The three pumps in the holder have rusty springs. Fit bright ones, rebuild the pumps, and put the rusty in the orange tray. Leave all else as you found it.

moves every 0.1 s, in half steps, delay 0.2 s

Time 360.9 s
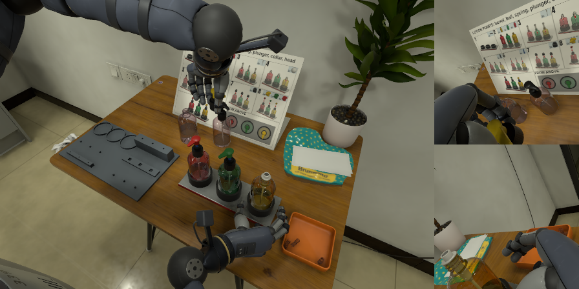C546 R519627319531536588595497468072t515503624i524590626m506590625r490540566l479539560e497638210 L496581358500600500518500402021t515472624i521435625m504437625r487441622l472440609e420518351

R494498501 L578524428500510500500e580514466
L569532436499508498500e573518466
L559538444e565526471
L548544456502502499500e556546484
L537548465e546564495
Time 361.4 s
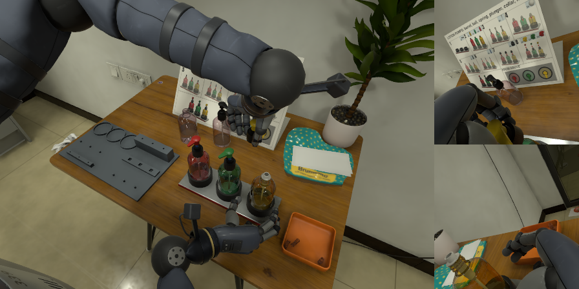C546 R516626319538534586591500459072t515503624i524590626m506590625r490540566l479539560e491639216 L515588340499600500510500400021t515472624i521435625m504437625r487441622l472440609e442521342

L526538477e531558500
L515524486499500498500e516534499
L506510491e506516501
hold
hold
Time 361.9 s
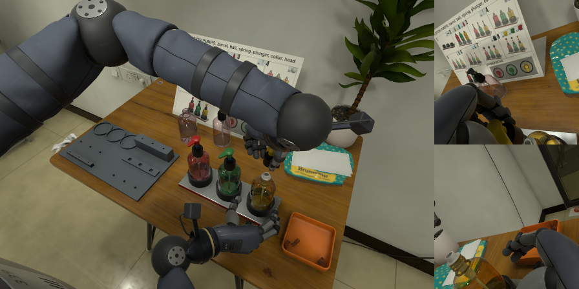C546 R516626320538534586591500460072t515503624i524590626m506590625r490540566l479539560e491639216 L523598333500600500509500400021t515472624i521435625m504437625r487441622l472440609e453534340

hold
R500500504
R502502511
R506502517500502500500
R509504525500504500500
R513504532500506500500
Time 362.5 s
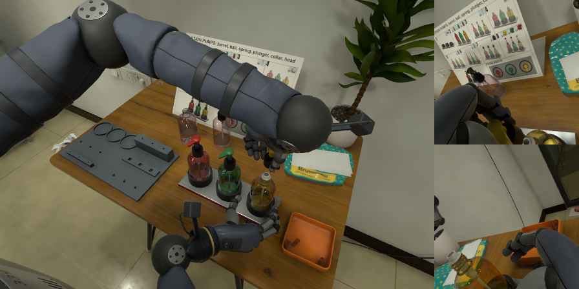C546 R516627321538534586591500460072t515503624i524590626m506590625r490540566l479539560e491638217 L523598332500600500509500400021t515472624i521435625m504437625r487441622l472440609e453534340

R514506534500508500500e513500544
R515506531500508500500e531498546
R514504529500506500500e536496543
R510502520500504500500e529494531 L500500500
R507502512500504500500e520496521
